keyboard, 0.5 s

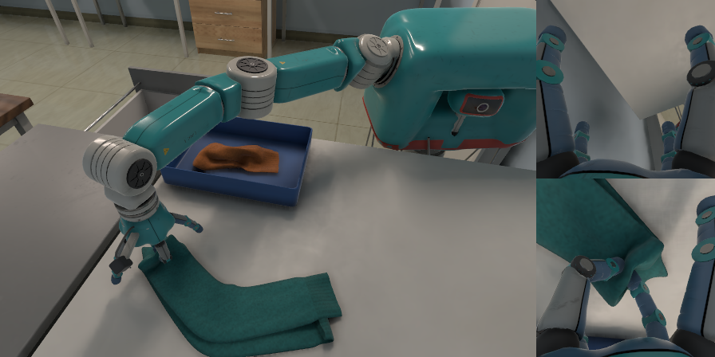R -198 490 308, 0 100 0, -65 0 76, 1, tips 0 -10 122, 81 0 120, 0 4 121, -80 0 120. L 590 285 271, 0 100 0, -100 0 -2, 126, tips 0 73 123, 73 0 123, 0 -73 123, -73 0 123. Camera 1322, 0 70 71, 100 0 0

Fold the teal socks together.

R> z69 thumb 0 -27 3 index 5 0 -4 middle 0 37 6 ring -7 0 -6
